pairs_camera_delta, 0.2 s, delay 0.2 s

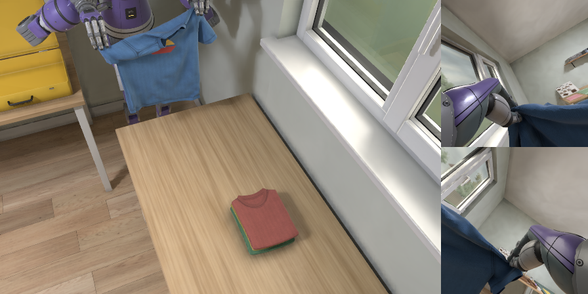R -383 -336 1203, 28 96 8, 28 0 -96, 0, tips 13 45 124, 22 50 126, 3 52 127, -13 47 121. L -77 -463 1255, 24 97 5, -40 5 91, 0, tips 16 -38 125, 21 -52 126, 7 -50 125, -12 -47 122. Base. Camera 2013, 3 -63 -77

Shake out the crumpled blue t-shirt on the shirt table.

R: position x=+16 y=+94 z=+47 rotation rx=+0.1 ry=-0.1 rz=+0.2 thumb thumb_x=+7 thumb_y=+36 thumb_z=-21 index index_x=-4 index_y=-22 index_z=-11 middle middle_x=+2 middle_y=-14 middle_z=-8 ring ring_x=+0 ring_y=+0 ring_z=+0 | L: position x=+18 y=+94 z=+46 rotation rx=+0.0 ry=+0.0 rz=-0.1 thumb thumb_x=+4 thumb_y=-40 thumb_z=-22 index index_x=-2 index_y=+26 index_z=-13 middle middle_x=-2 middle_y=+10 middle_z=-6 | base forward=+0 left=+0 turn_left=+0.0
